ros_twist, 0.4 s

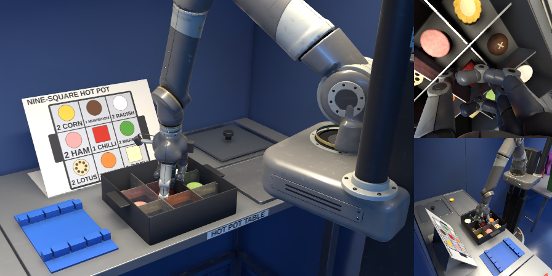R 569 5 59, 12 -9 -99, 53 -83 14, 60, tips 0 -70 183, 30 -26 121, 0 13 189, -30 -25 120. Base. Camera -329 878 725, 61 -70 -38, -75 -67 3

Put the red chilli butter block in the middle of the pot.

twist: {linear: {x: 0.001, y: -0.002, z: 0.006}, angular: {x: -0.06, y: -0.06, z: -0.01}}
gripper: {position: 0.063}
thumb: {thumb_x: 0.000, thumb_y: 0.000, thumb_z: 0.000}
index: {index_x: 0.000, index_y: 0.000, index_z: 0.000}
middle: {middle_x: 0.000, middle_y: 0.000, middle_z: 0.000}
ring: {ring_x: 0.000, ring_y: 0.000, ring_z: 0.000}
cmd_vel: {linear: {x: 0.000, y: 0.000}, angular: {z: 0.000}}
